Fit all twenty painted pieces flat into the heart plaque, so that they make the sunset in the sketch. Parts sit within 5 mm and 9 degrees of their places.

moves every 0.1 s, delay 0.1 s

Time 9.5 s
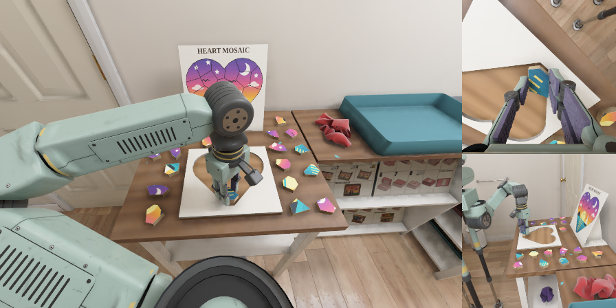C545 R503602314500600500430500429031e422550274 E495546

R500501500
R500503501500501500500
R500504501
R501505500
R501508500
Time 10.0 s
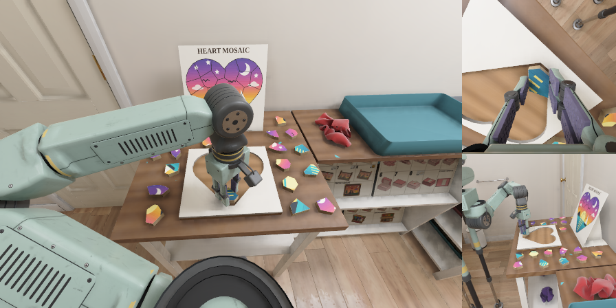C546 R503603314500600500429500429031e422551274 E495546

R500510500
R500507499
R500503498
hold
R499501499
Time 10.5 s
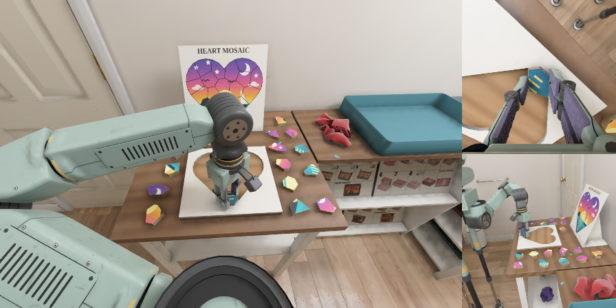C545 R503607314500600500429500429031e422552275 E495546

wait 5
R500501499
hold
hold
R500501499500500500515
R500501499500500500505
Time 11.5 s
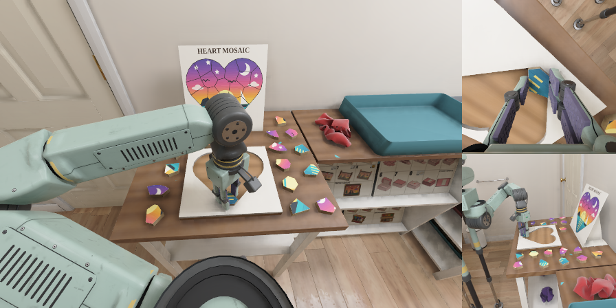C545 R503607314500600500429500429032e422552274 E495546

hold
hold
R500496500
R500488500
R501484503500498500500
